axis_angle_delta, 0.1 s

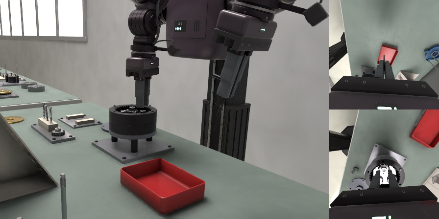R 391 100 135, 1 0 -100, 87 48 0, 22. L 459 428 222, 4 -26 -97, 99 14 0, 5. Base. Camera 855 725 293, -64 -74 -22, -76 65 4

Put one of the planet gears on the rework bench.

right position: 0.1 -0.1 -0.5
left position: 0.0 0.0 0.0; gripper: 0.0
base: 0.0 0.0 0.0
